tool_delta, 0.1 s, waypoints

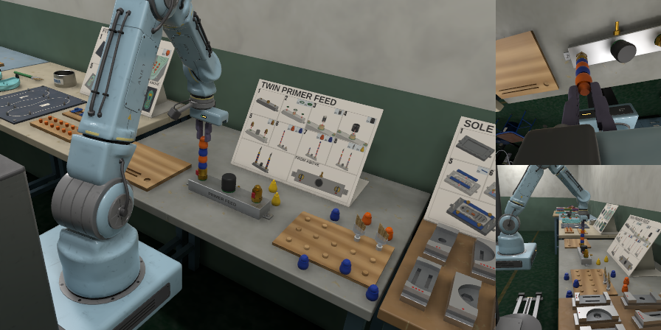R -98 486 1070, 0 100 1, 84 0 -55, 17. Base. Camera 662, 3 47 88, 100 -7 0

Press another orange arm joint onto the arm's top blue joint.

R500500510500500500491 B500501500
